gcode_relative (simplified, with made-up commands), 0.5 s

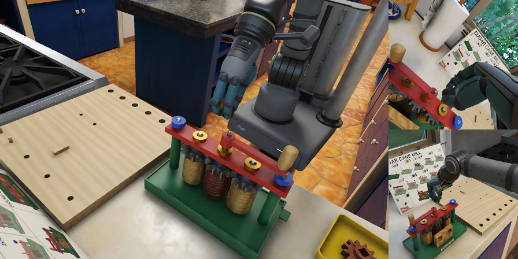R 510 81 234, 0 0 -100, 99 10 0, 13, tips 13 25 104, 18 51 105, 3 51 105. Base. Camera 846 267 471, -63 -48 -61, -67 74 11

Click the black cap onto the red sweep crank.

G91 G1 X1.0 Y6.9 Z-17.1 A0.0 B0.0 C0.0 S0.0
M100 (thumb) -1.0 -0.8 -0.1
